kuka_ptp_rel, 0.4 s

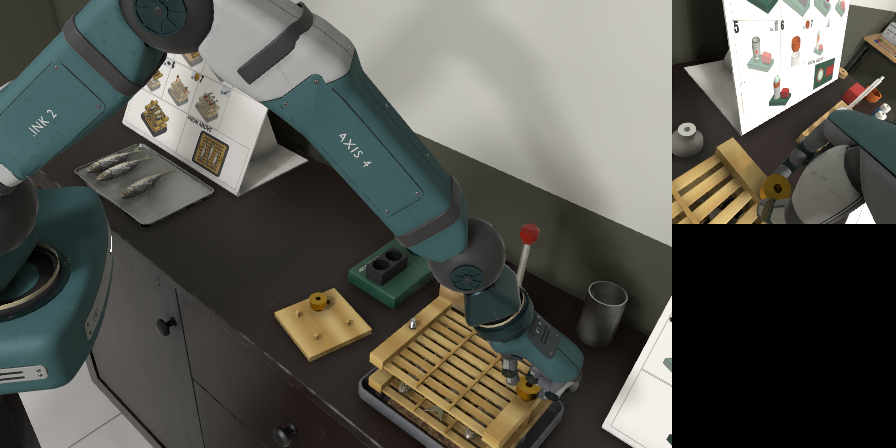R joints 16 40 99 9 24, 654 -137 967, 2 25 -97, 81 -57 -13, 13, tips 15 28 124, 15 66 126, 7 45 64. Torso joints 708. Base. Camera 343 -625 1597, 12 79 -60, 99 -15 1

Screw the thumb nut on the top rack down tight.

PTP_REL {A1 0.81, A2 -1.17, A3 7.37, A4 -12.75, A5 20.44}
GRIP(0.0)
SET_thumb({thumb_x -0.1, thumb_y 4.9, thumb_z -1.0})
SET_index({index_x 1.0, index_y -4.1, index_z -2.0})
SET_middle({middle_x 0.0, middle_y 0.0, middle_z -1.2})
